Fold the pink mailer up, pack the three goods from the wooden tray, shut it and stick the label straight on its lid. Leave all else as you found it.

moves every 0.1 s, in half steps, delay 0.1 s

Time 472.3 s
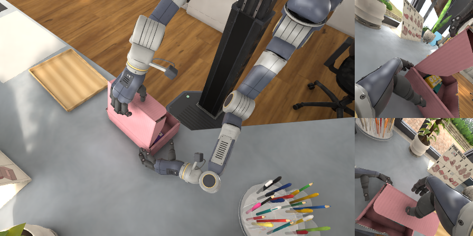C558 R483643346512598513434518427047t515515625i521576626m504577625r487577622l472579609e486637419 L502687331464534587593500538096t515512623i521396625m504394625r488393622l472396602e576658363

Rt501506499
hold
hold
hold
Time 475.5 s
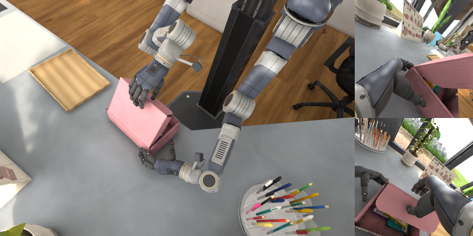C558 R493650357483597481435475428044t515518624i521576626m504577625r487577622l472579609e492658439 L502687331464534587593500538096t515512623i521396625m504394625r488393622l472396602e576658363

R506514510491500511500t501499501
hold
R498504501
hold
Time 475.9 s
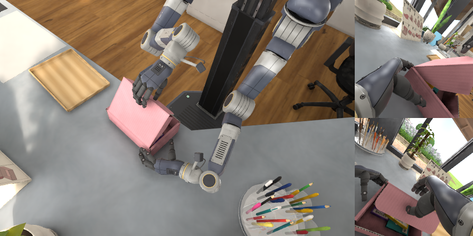C558 R494652358479595477436469429045t515516625i521576626m504577625r487577622l472579609e493661442 L502687331464534587593500538096t515512623i521396625m504394625r488393622l472396602e576658363

hold
hold
Rt501501500
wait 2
Rt500501500
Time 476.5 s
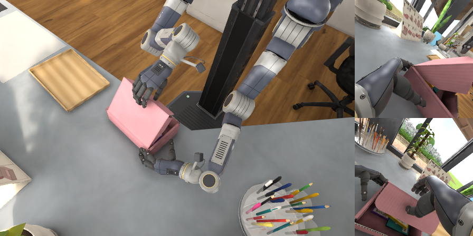C558 R494652358479595478436469429045t516517625i521576626m504577625r487577622l472579609e493661442 L502687331464534587593500538096t515512623i521396625m504394625r488393622l472396602e576658363

hold
Rt500501499
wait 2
Li500498499
Li500497499
Rt499500501
hold
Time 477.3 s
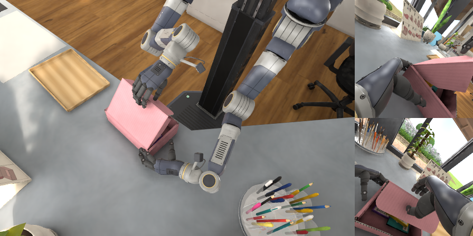C558 R494652358479595478436469429044t515517624i521576626m504577625r487577622l472579609e493661442 L502687331464534587593500538096t515512623i521394624m504394625r488393622l472396602e576658363

Li500499500
R503506503497500503500 Li500501500
R509516511491500508500
R512522516485500513500
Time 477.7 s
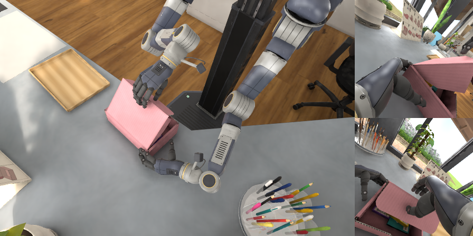C558 R495653359477594475437466430045t514517625i521576626m504577625r487577622l472579609e495663445 L502687331464534587593500538096t515513623i521394624m504394625r488393622l472396602e576658363

R513526515483502515500
R512528514485502513500
R512526514485500513500
R511526512483500515500t501500500 Li500501501
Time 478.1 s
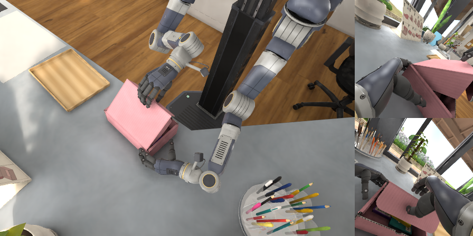C558 R497658362468588464441452436045t514517625i521576626m504577625r487577622l472579609e503670457 L502687331464534587593500538096t515513623i521394624m504394625r488393622l472396602e576658363

R511526512485500516500
R509522511488500513500
R505512503492500507500
hold
